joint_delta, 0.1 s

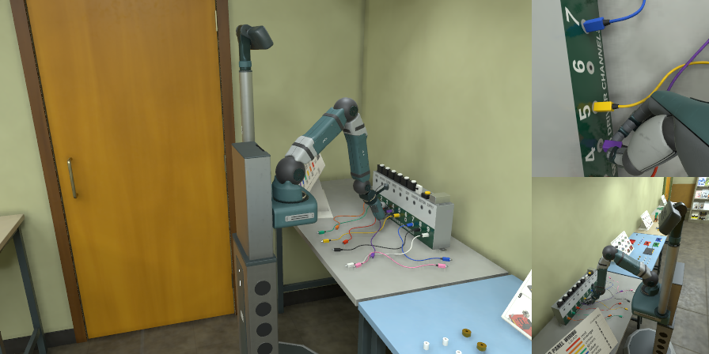R joints -17 46 123 -27 156, 586 159 54, 81 50 -29, -9 -37 -92, 0, tips 13 37 123, 16 58 124, 7 45 62. Torso joints 716. Base. Camera -425 -1480 812, 24 92 -30, 96 -26 -3

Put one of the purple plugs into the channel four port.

R501504485510499500t506527487i506472486m500500500 B500500500
